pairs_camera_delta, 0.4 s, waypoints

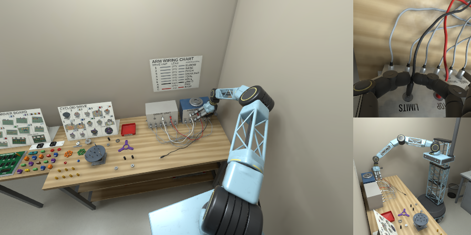R 264 -6 1356, -17 63 75, -95 10 -30, 2, tips 0 -15 158, 30 124 158, 0 11 160, -30 123 158. Base. Camera 1075, 0 -70 -71

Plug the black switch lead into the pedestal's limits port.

position x=-2 y=-8 z=+4 grip=-2 thumb thumb_x=+0 thumb_y=+18 thumb_z=-12 index index_x=+0 index_y=-12 index_z=+10 middle middle_x=+0 middle_y=-27 middle_z=-20 ring ring_x=+0 ring_y=-13 ring_z=+10 | base forward=+0 left=+0 turn_left=+0.0
